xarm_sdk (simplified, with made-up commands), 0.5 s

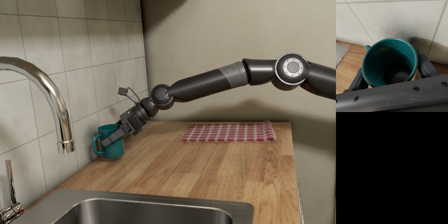R 992 251 76, 76 42 -50, 49 -87 0, 79. Camera 463 1170 369, 32 -92 -21, -95 -31 -7
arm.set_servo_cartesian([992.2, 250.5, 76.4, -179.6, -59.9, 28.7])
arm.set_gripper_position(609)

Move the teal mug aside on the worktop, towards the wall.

arm.set_servo_cartesian([1008.7, 235.1, 56.3, -179.6, -60.3, 28.4])
arm.set_gripper_position(464)
